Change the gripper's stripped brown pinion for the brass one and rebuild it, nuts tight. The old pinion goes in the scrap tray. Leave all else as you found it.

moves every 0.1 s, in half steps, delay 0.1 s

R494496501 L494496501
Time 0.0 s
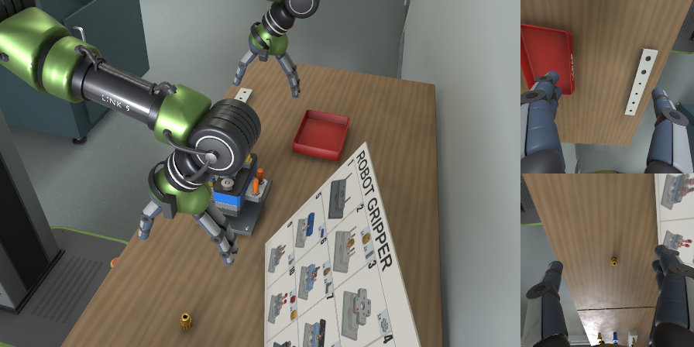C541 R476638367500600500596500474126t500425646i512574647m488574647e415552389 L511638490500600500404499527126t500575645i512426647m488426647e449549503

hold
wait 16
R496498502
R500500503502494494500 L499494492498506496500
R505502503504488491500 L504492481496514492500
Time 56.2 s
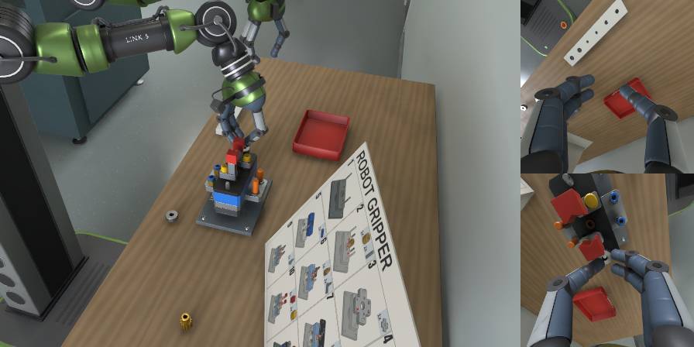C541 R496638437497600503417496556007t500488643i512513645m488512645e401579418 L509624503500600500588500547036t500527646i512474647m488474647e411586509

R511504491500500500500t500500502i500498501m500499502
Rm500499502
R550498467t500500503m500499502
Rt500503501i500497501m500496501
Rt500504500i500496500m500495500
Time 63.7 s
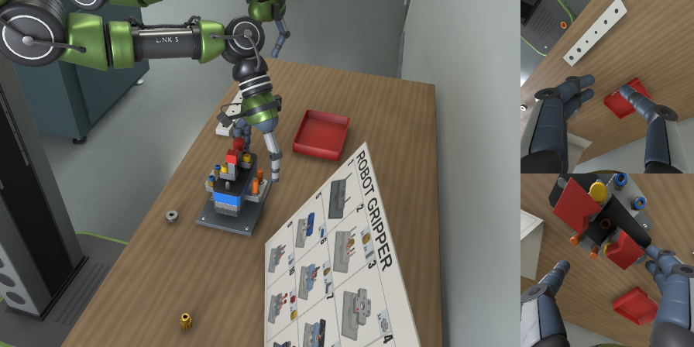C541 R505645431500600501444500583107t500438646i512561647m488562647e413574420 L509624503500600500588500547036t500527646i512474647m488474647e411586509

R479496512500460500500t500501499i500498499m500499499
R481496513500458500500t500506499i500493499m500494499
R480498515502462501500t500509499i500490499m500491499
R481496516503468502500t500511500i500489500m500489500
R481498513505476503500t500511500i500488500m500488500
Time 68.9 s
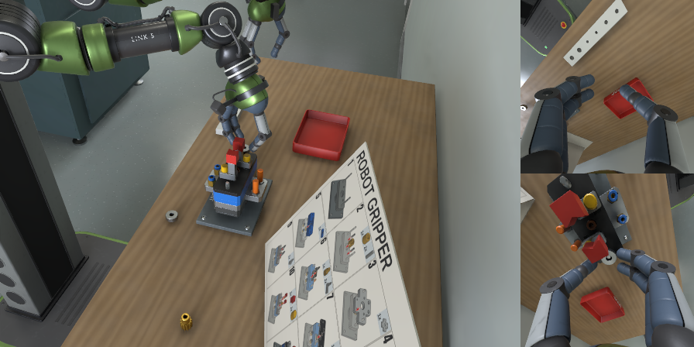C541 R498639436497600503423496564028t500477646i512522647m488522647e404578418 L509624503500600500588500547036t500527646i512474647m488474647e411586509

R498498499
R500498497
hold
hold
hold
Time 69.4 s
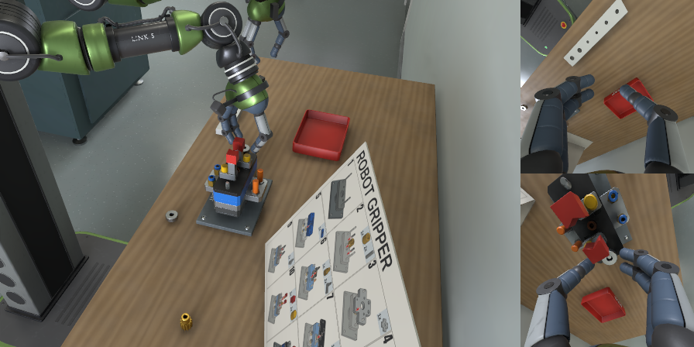C541 R498639436497600503423496564036t500473646i512526647m488525647e404578419 L509624503500600500588500547036t500527646i512474647m488474647e411586509

hold
R497510500
R497520500
R496524502500502500500
R496522502
R497514500
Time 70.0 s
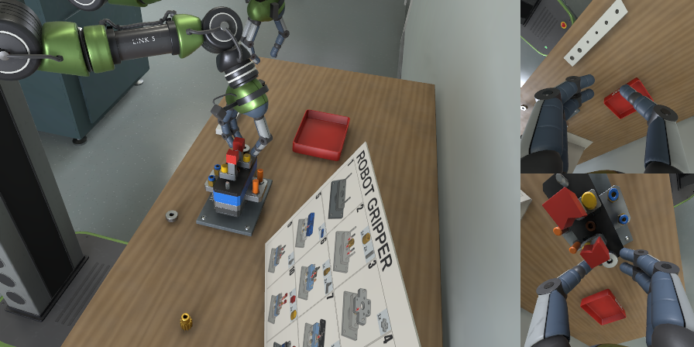C541 R498643436497600503424496565036t500473646i512526647m488525647e404578419 L509624503500600500588500547036t500527646i512474647m488474647e411586509

R497508500
hold
hold
hold
Rt500509500i500491500m500491500
Rt500503499i500498499m500498499
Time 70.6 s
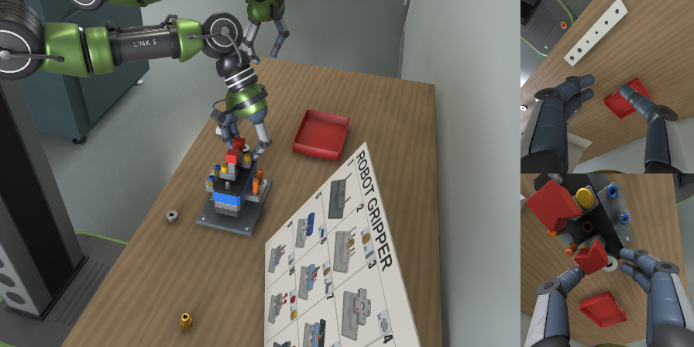C541 R498644436497600503424496565036t500473646i512526647m488525647e405578419 L509624503500600500588500547036t500527646i512474647m488474647e411586509

Rt500507498i500495498m500494498
Rt500505500i500495500m500494500
Rt500504501i500496501m500496501
Rt500503501m500497501
Rt500501500m500499500
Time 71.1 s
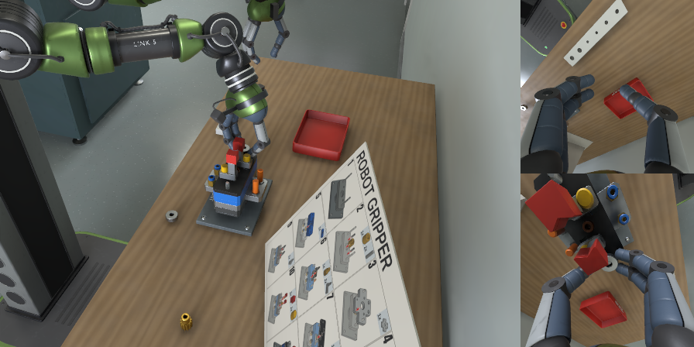C541 R498644436497600503424496565020t500481646i512518647m488518647e404578419 L509624503500600500588500547036t500527646i512474647m488474647e411586509

Rt500505498i500497499m500495498
Rt500509496i500494497m500492497
Rt500511495i500492496m500490496
R498498499500494500500i500492497
R498498499500486500500t500511496m500490497
R498496499500476500500
R500496500500468500500
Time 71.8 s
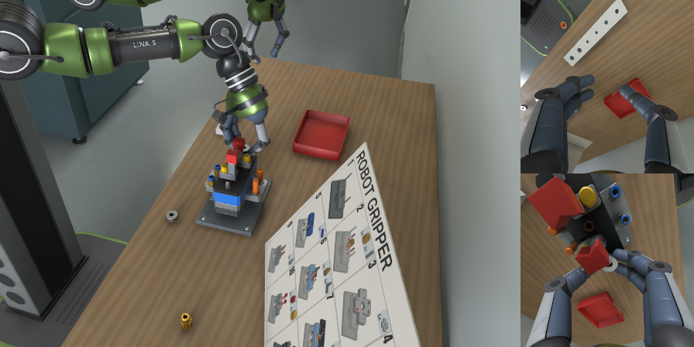C541 R498644436497600503421496561017t500483644i512517646m488517646e404578419 L509624503500600500588500547036t500527646i512474647m488474647e411586509

R500496500500462500500
R498496499500460500500t500511496i500491497m500490496
R498494499501462498500
R498494499501466498500i500490497
R498492499500474500500m500491497
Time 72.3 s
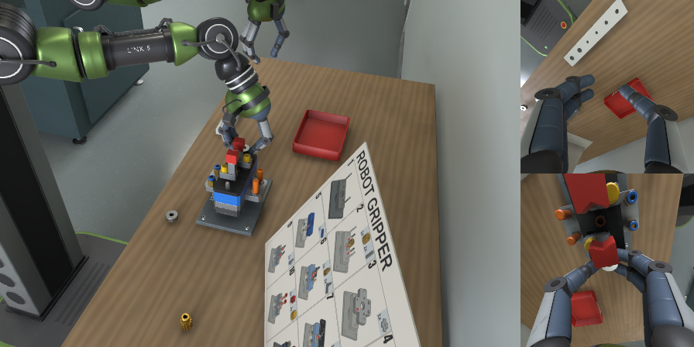C541 R499644436496600502407495537016t500484644i512518646m488516646e402579417 L509624503500600500588500547036t500527646i512474647m488474647e411586509

hold
hold
Rt500507498i500493498m500493498
hold
hold
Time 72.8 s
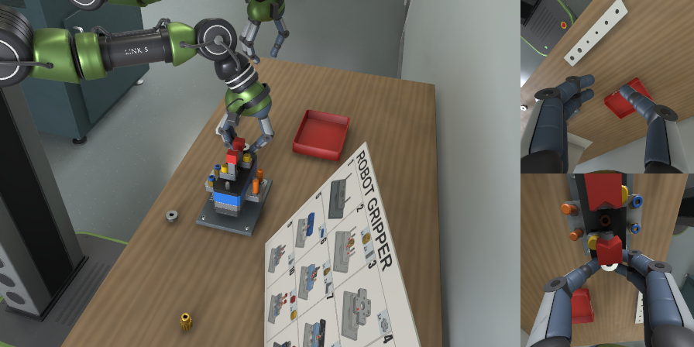C541 R499643436496600501404495528017t500483645i512518646m488517646e401580416 L509624503500600500588500547036t500527646i512474647m488474647e411586509

R496486499
R494472501
R481462509501506498500
R465464519501512498500
R435480537500522500500
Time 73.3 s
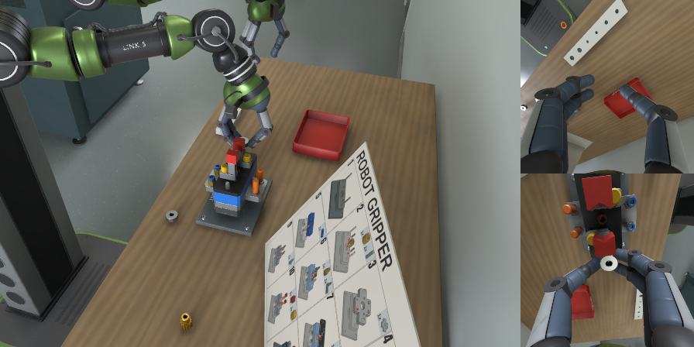C541 R497639437496600502405496530017t500483645i512517646m488516646e400580416 L509624503500600500588500547036t500527646i512474647m488474647e411586509

R411496550500530500500
R396514557499536502500t500508497
R399528556500536500500t500510496i500492497m500492497
R424556545500528500500t500511496i500491497m500491497
R453584528500518500500t500509497i500492497m500492497
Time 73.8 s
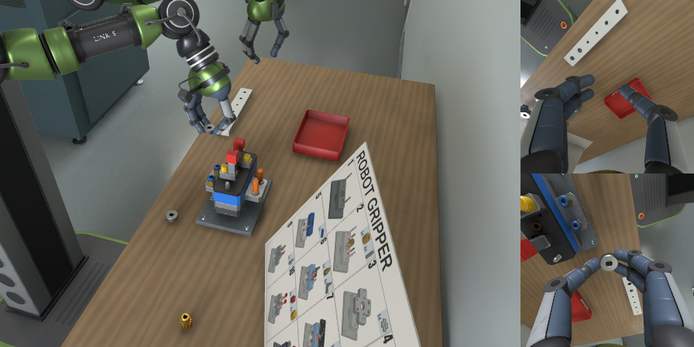C541 R476642450497600503415496553017t500483644i512517646m488516646e387584417 L509623503500600500588500547036t500527646i512474647m488474647e411586509

R479604512t500507498i500493498m500493498
R492604504t500508498
R497588500t500509496i500492497m500492497
R496566499t500511496i500491497m500491497
R497544500
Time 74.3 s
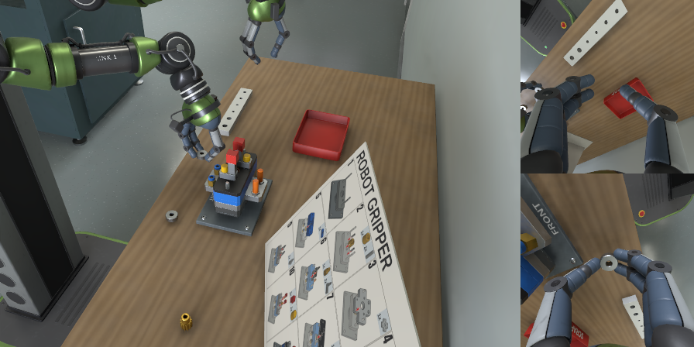C541 R474663451497600503418496556016t500483645i512517646m488516646e389583419 L509624503500600500588500547036t500527646i512474647m488474647e411586509

R498530499t500508497i500493497m500493497
R498518499500500500500t500503499i500498499m500497499
Rt500499500i500501500m500501500
Rt500498500i500502500m500502500
Rt500497500i500503500m500503500
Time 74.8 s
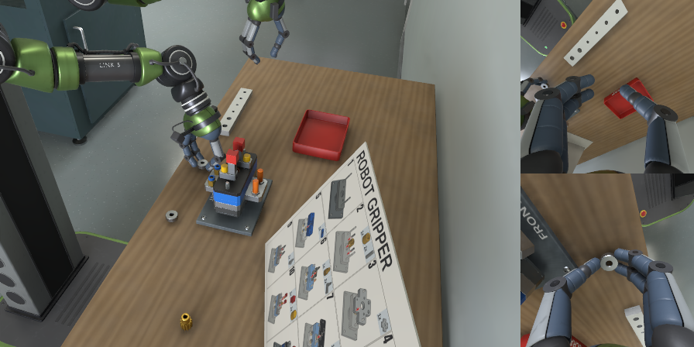C541 R474668451497600502417496556019t500482645i512519646m488518647e390583420 L509624503500600500588500547036t500527646i512474647m488474647e411586509

Rt500496500i500504500m500504500
R497498498t500492500i500507500m500508500
Ri500505500m500506500
Rt500495501
R498498499m500502500
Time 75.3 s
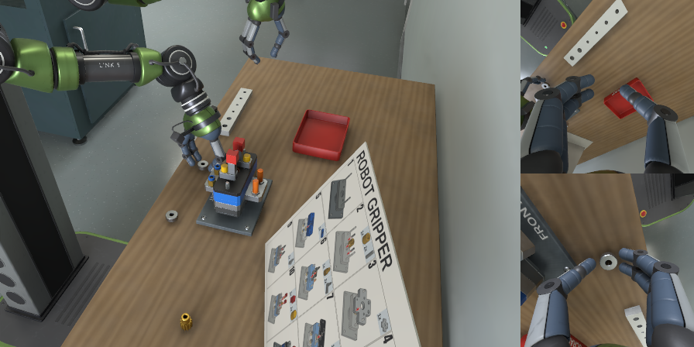C541 R474668451497600503417496556034t500474645i512525646m488525647e390583420 L509624503500600500588500547036t500527646i512474647m488474647e411586509

R498494499t500498500i500502500m500503500
R497474500t500498500i500502500
R497448500t500496500i500504500m500504500
R496416502t500496500i500504500m500504500
R497392500t500496500i500504500m500504500
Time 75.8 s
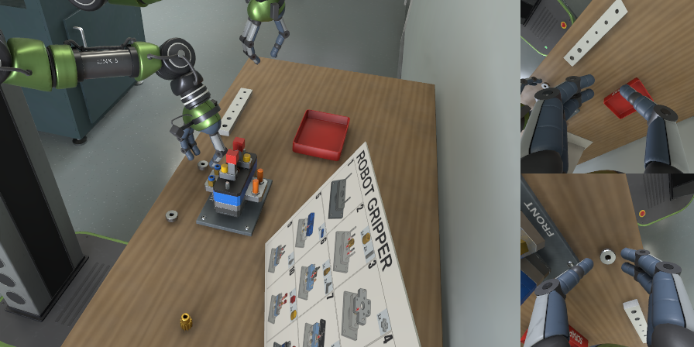C541 R474660451497600503417496556042t500470645i512529646m488529647e388584418 L509624503500600500588500547036t500527646i512474647m488474647e411586509

R497374500t500495500i500506500m500505500
R497368498i500504500
R506372487500496500500t500494500i500507500m500506500
R520384472500490500500t500496500i500504500m500504500
R540414443500482500500t500494500i500506500m500506500
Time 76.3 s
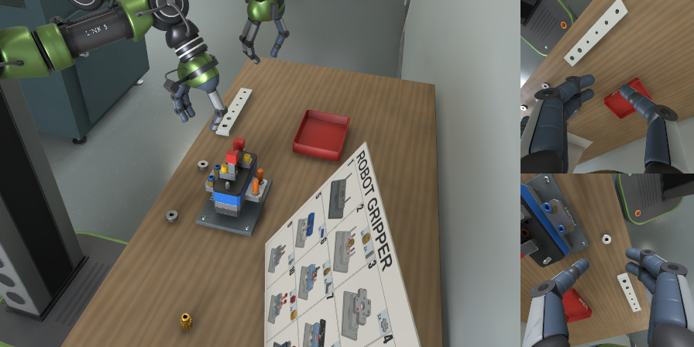C541 R475632450497600503416496554056t500463645i512536647m488536647e386584417 L509624503500600500588500547036t500527646i512474647m488474647e411586509

R559446417498474499500t500496500m500504500
R570474400498468499500t500496500i500504500m500504500
R573494397498466499500t500497500i500503500m500504500
R563516410498470499500m500503500
R549540427500476497500t500498500i500502500
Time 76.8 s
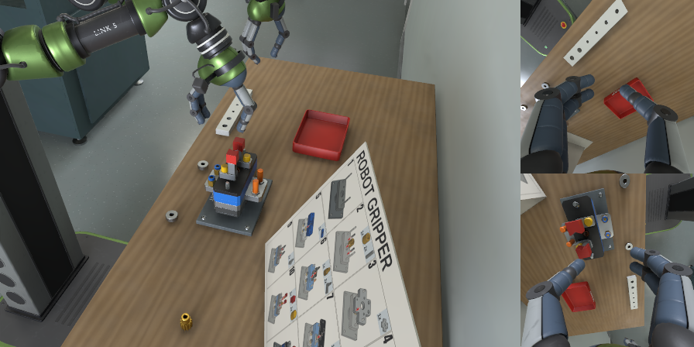C541 R490626430497600502406496534066t500458645i512541646m488541647e393583413 L509624503500600500588500547036t500527646i512474647m488474647e411586509

R527566455
R511580478500494497500
R499574494
R496556499
R497534500
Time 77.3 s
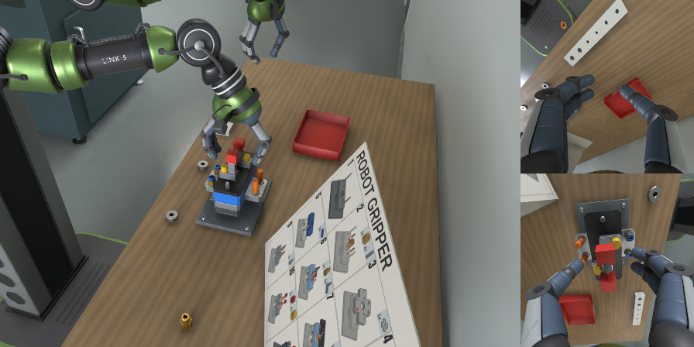C541 R494641424497600501404497528068t500457645i512542646m488542647e393583412 L509623503500600500588500547036t500527646i512474647m488474647e411586509

R498516499
hold
hold
R498500499
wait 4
R498512499t500503500i500498500m500498500
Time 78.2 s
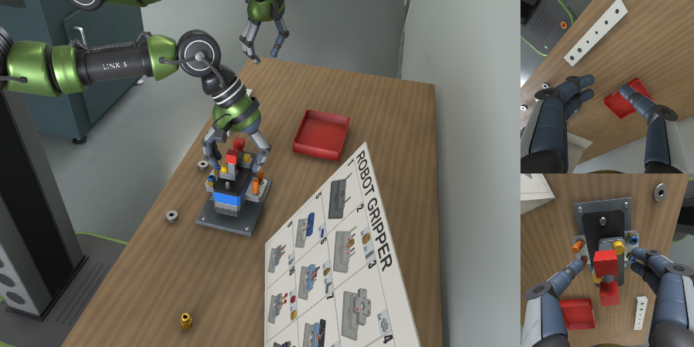C541 R494644424498600501404498528068t500457645i512542646m488542647e393583411 L509624503500600500588500547036t500527646i512474647m488474647e411586509

R498524499t500510499i500493499m500493499
R498530499t500504500i500497500m500497500
R498524499t500512498i500490499m500490499
R498514499t500496501i500502501m500502501
Rm500502500
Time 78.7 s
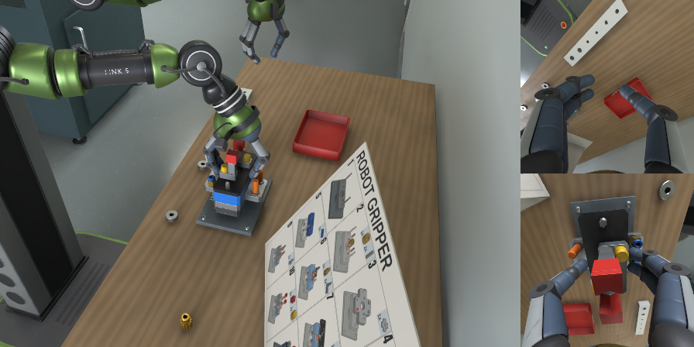C541 R494649424498600501404497528054t500465645i512536646m488536646e394583412 L509624503500600500588500547036t500527646i512474647m488474647e411586509

R498502499t500493501m500504501
Rt500497500i500502500m500502500
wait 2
Rt500505500i500495500m500495500
hold
R497500500t500505500i500495500m500495500
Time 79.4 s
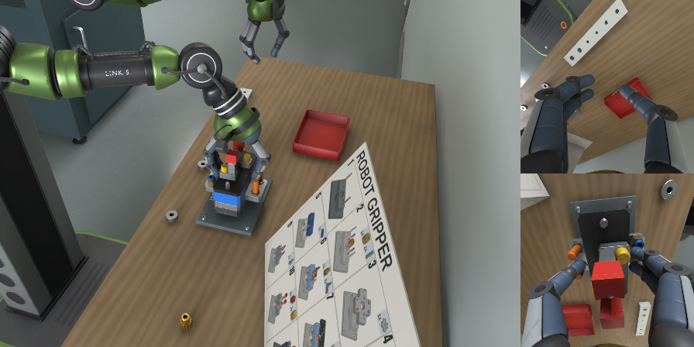C541 R494649424498600501404498528060t500461646i512538647m488538647e394583412 L509624503500600500588500547036t500527646i512474647m488474647e411586509

Rt500505500i500495500m500499500
Rt500501500i500499500m500499500
Rt500512497i500491498m500490498
Rt500524493i500481496m500480496
Rt500532488i500474493m500474493
Rt500530489
Rt500529490
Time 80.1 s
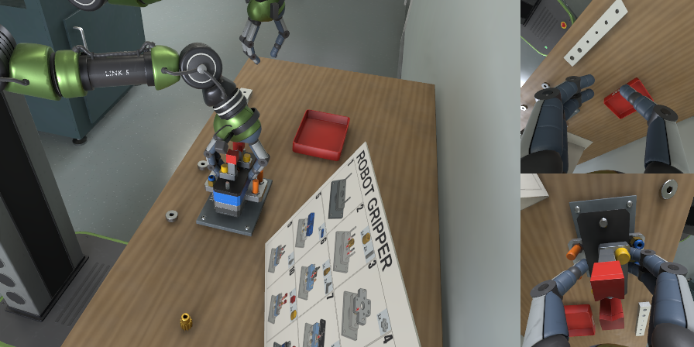C541 R494649424498600501404497528050t500467644i512534646m488534646e394583412 L509624503500600500588500547036t500527646i512474647m488474647e411586509

Rt500527492i500476494
Rt500526492m500476494
Rt500525492i500477494m500477494
Rt500525493
R497496500t500524493i500478495m500478495
R497492500
R500486500
R500482500
R500482500
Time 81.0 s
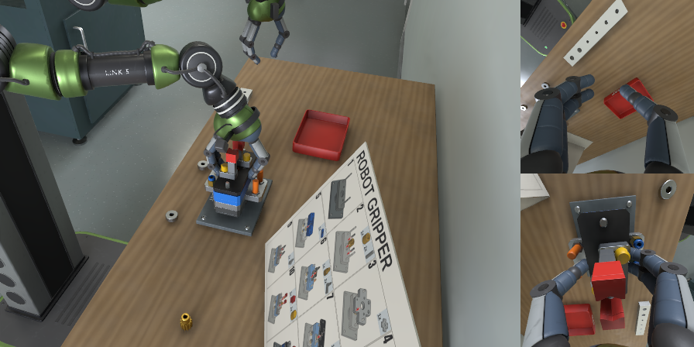C541 R494648424498600501404497528050t500467644i512534646m488534647e394583412 L509624503500600500588500547036t500527646i512474647m488474647e411586509

R498482499
R498482499
R498482499
R498480499
R498480499
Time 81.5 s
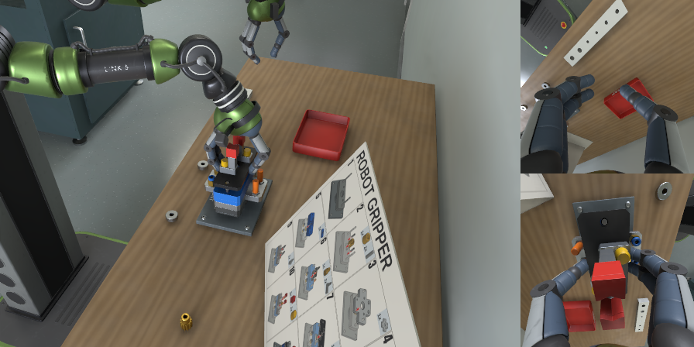C541 R494645424498600501404498528050t500467644i512534647m488534647e394583412 L509624503500600500588500547036t500527646i512474647m488474647e411586509

R497484500
R497490500
hold
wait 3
R497474498 L493500475500506500500i500501500m500501500
R493456493 L488502448499514502500t500499500
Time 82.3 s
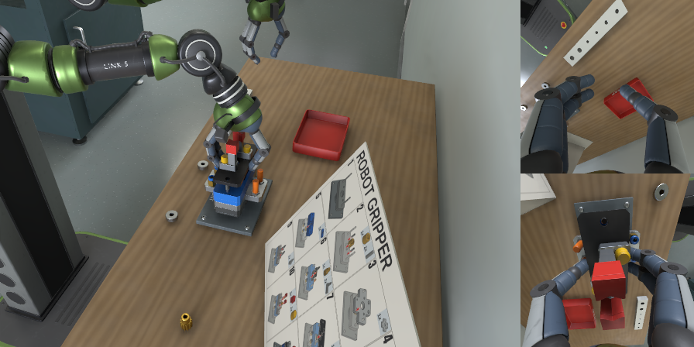C541 R494643424498600501404498528050t500467644i512534647m488534647e393583411 L509624502500600500588500547036t500527646i512474647m488474647e411586509

R478446472501506498500 L482506411499524502500t500495499i500503499m500504499
R458454448500510500500 L480506390498530503500t500497500i500503500m500503500
R438470425500514500500 L477508376498532503500t500497499m500504499
R430484412500516500500 L476508371498534503500t500499500i500502500m500502500
R426494404500518500500 L475510369498534503500t500497499m500502499
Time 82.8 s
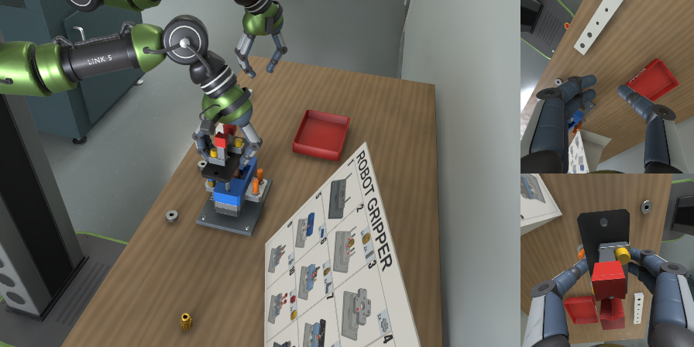C541 R489635416498600501406498533050t500467644i512534647m488534647e387585409 L506625484498600499595502531030t500524645i512477646m488477647e411586507

R426496404500518500500 L477510369498536503500t500499500i500502500m500502500
R426498404499518502500 L481510371499536504500t500498500
R426502401499518502500 L482510372499534504500i500503500m500502500
R427506399499518502500 L482510372498534503500t500498500i500502500
R427512402500516500500 L479512370497534505500i500503500m500502500
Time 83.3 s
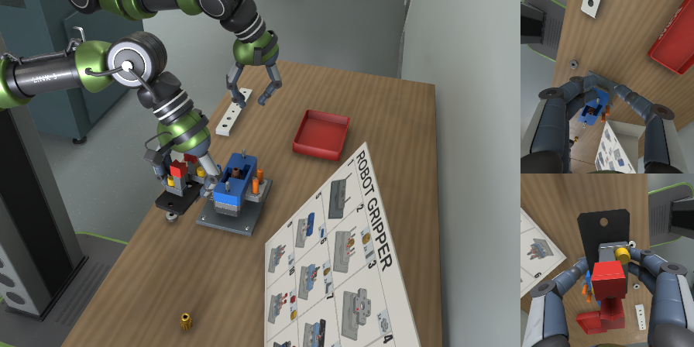C541 R471635392498600502412498547050t500467644i512534647m488534647e369587406 L501628452495600501600505502024t500521645i512479646m488480646e417584498

R437526416500514500500 L477512373497534505500t500498500i500501500
R450542435499512502500 L477512383499532504500i500502500m500502500
R472558460 L480526407499526502500
R487570481 L485544438499518502500t500501500i500499500m500499500
R496578495 L490550469499510502500t500498500i500502500m500502500
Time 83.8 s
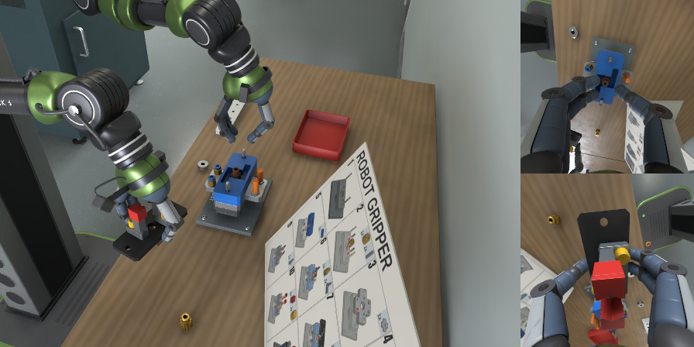C541 R459644376498600503416497555050t500467644i512534647m488534647e362587407 L496632426492600502597508478020t500519645i512482646m488482646e422581488

R497578500498500499500 L495544489t500501500i500499500m500499500
R498574503 L497526498t500498500i500503500m500502500
R498564503 L497512500t500501500i500500501m500500501
R498548503 L499504502i500500501
R499530502 Lt500501501i500499500
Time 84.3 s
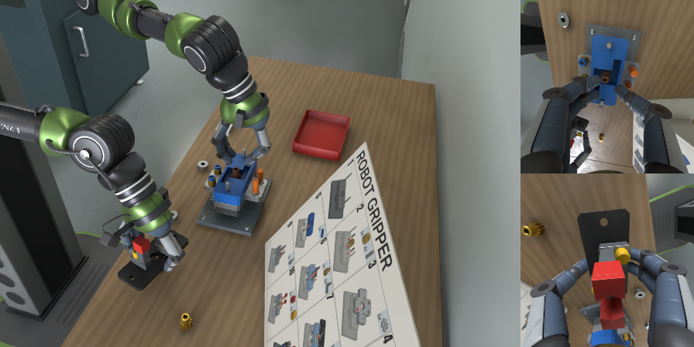C541 R459661376498600502416497555050t500467644i512534647m488534647e364587407 L496640423491600502596509475019t500519645i512483647m488482647e423581487

R499520502
R499514502 Lm500500499
R498508503
R499504504t500518496i500483496m500483496
Rt500506499i500494499m500494499
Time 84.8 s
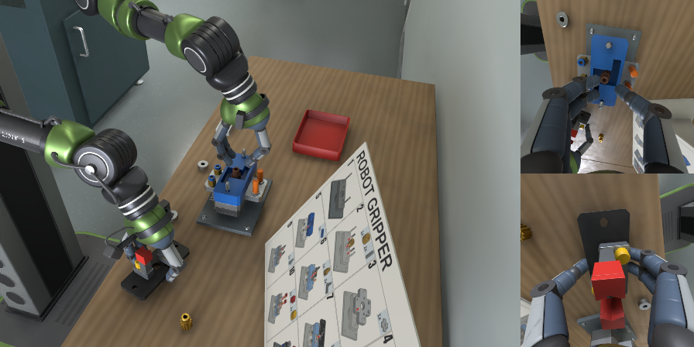C541 R459666376498600502416497555050t500467644i512534647m488534647e365587407 L496640423491600502596509475020t500520646i512482647m488482646e423581487

Rt500499500i500501500m500501500
Rt500498500i500502500m500502500
R499496502t500498500i500504500m500504500
Rt500497500i500504500m500504500
Rt500493500i500505500m500505500
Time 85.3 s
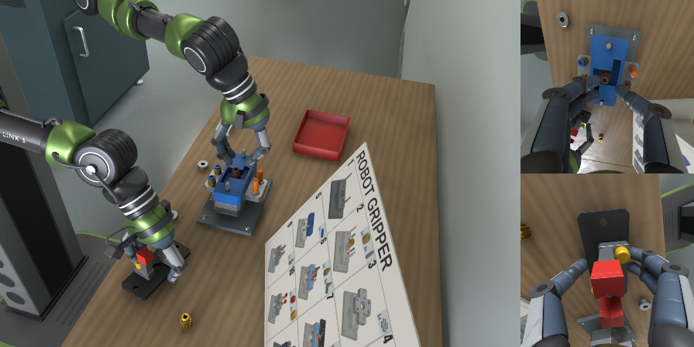C541 R459666376498600502416498555056t500464645i512537647m488537647e365587407 L496640423491600502596509475020t500519646i512482647m488482646e423580487

Rt500494500
Rt500496501i500502500m500502500
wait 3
R498498503
R498500503 L498500503
hold
hold
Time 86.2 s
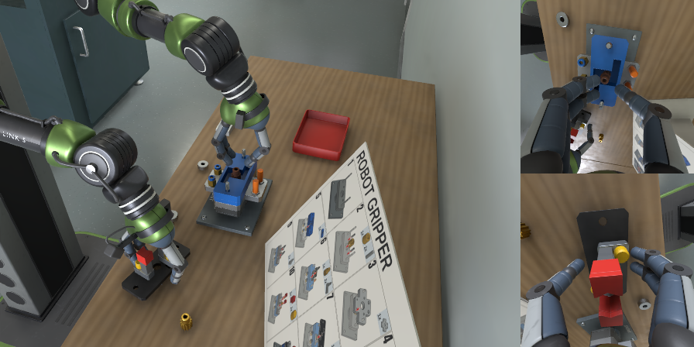C541 R459666376498600502416497555066t500458646i512541647m488541647e365587407 L496640423491600502596509475020t500519646i512482647m488482646e423581487

hold
R499498502 L498510503498500499500
L495520504
L494528505
L494526505
L497522505
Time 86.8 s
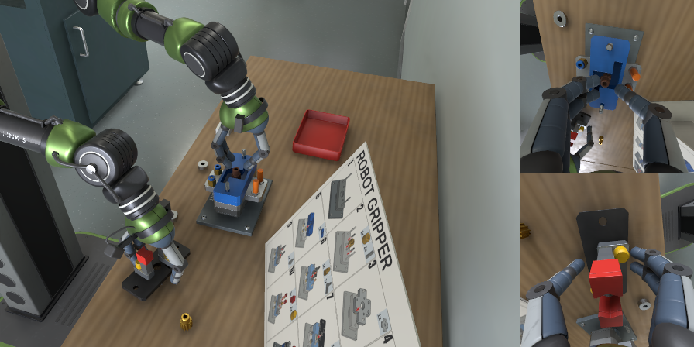C541 R459666376498600502416497555066t500458646i512541647m488541647e365587407 L495644424491600502596509475020t500519646i512482647m488482646e422581488

L498518503
L499512502
hold
hold
Lt500501500
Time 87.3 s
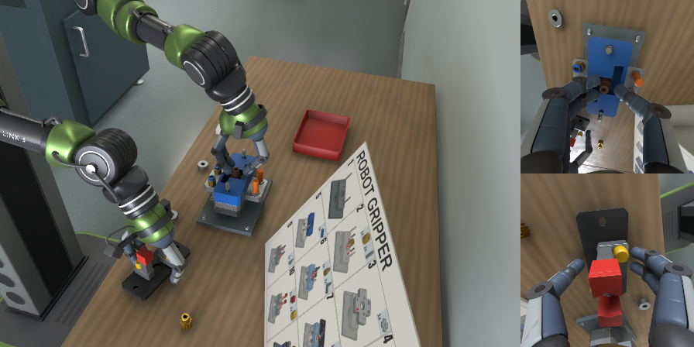C541 R459666377498600502416497555066t500458646i512541647m488541647e365587407 L495647424492600501596508475019t500518645i512482647m488482646e422581488

Lt500495500i500505500m500504500
hold
Li500505500
Lt500495500i500505500m500504500
Lt500495500i500505500m500504500
Lt500495500i500505500m500504500
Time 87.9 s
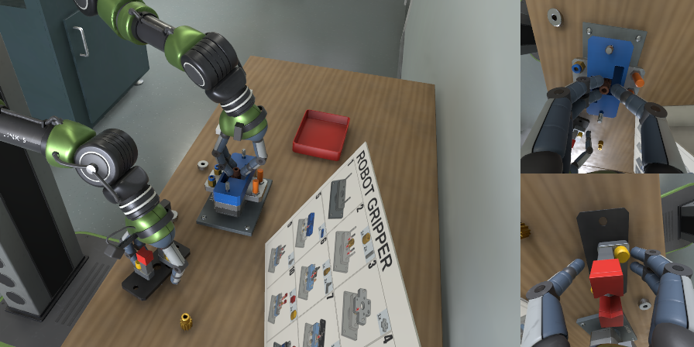C541 R459666376498600502416497555066t500458646i512541647m488541647e365587407 L495647424492600501596508475008t500512645i512488647m488486646e422581488

Lt500499500i500505500m500499500
Lt500501500i500506500m500499500
L499500502t500498499i500502499m500502499
Lt500494498i500503498m500505499
Lt500490496i500504497m500507498
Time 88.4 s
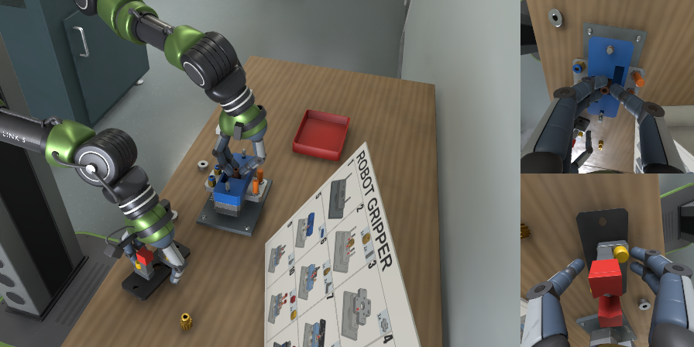C541 R459666376498600502416497555066t500458646i512541647m488541647e365587407 L495647424492600501596509475005t500511646i512492647m488487647e422581488

Lt500493497m500506498
Li500503499
Lm500507497
R499488502 L497492500
R499468502 L497482500
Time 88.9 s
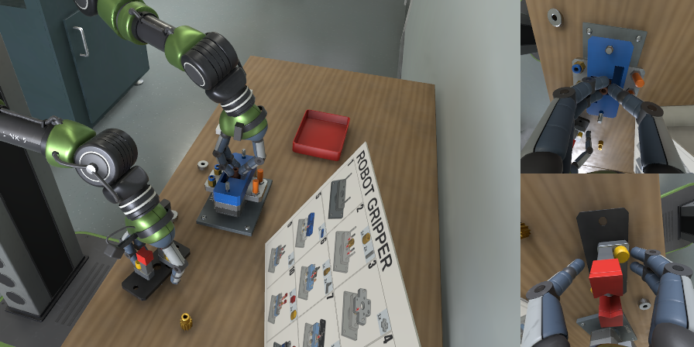C541 R459666376498600502416497555066t500458646i512541647m488541647e365587407 L495647424492600501596509475001t500509645i512494646m488487647e422581488

R500442500 L497474500t500494498
R497418500 L497468500
R498400499i500499500 L498458503m500508497
R501390496500502500500 L501440506
R513402478502508501500t500505500i500495500m500495500 L516442526500494500500t500493497
